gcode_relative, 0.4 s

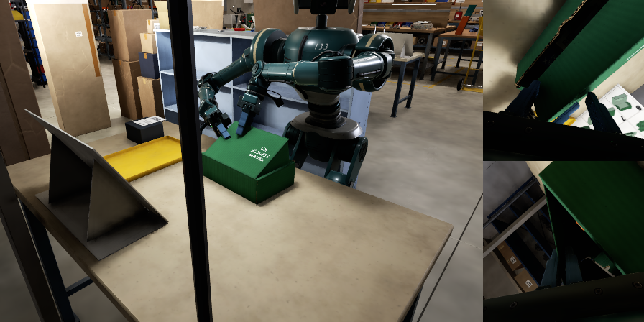R 436 -77 123, 40 89 -21, -47 1 -88, 8. L 388 -55 136, 46 -3 -89, 80 45 40, 74. Base. Camera 1152 644 527, -66 -61 -43, -68 74 -1

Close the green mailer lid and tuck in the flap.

T1 G91 G1 X-5.2 Y-0.3 Z-12.5 A-0.1 B-7.9 C-0.1 S5.5
T2 G91 G1 X-8.1 Y-0.5 Z-13.1 A0.0 B0.0 C0.0 S73.6
